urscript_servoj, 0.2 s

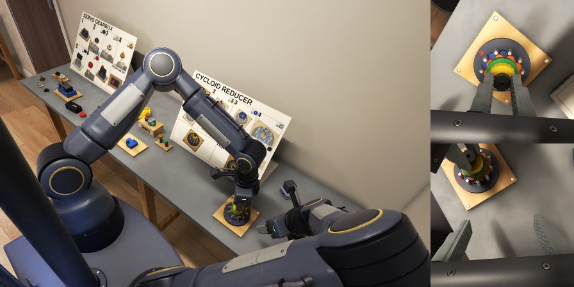R joints 28 29 18 116 1 29 -85, 433 -194 103, 16 45 -88, 94 -35 -1, 79. L joints -12 63 35 91 -58 61 -155, 430 -71 71, 1 0 -100, 77 63 1, 21. Torso joints 531. Base. Camera -13 -326 809, 54 47 -70, 71 -70 8
servoj([0.4859, 0.5016, 0.3098, 2.0170, 0.0104, 0.5084, -1.4758]) # right
rq_move(73) # right
servoj([-0.2073, 1.1049, 0.6097, 1.5924, -1.0109, 1.0661, -2.7090]) # left
rq_move(207) # left
set_torso([0.531])
set_base([0.000, 0.000, 0.0000])

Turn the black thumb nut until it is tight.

servoj([-0.2079, 1.1060, 0.6102, 1.5892, -1.0094, 1.0694, -2.7132]) # left
rq_move(179) # left
set_base([0.000, 0.000, -0.0004])
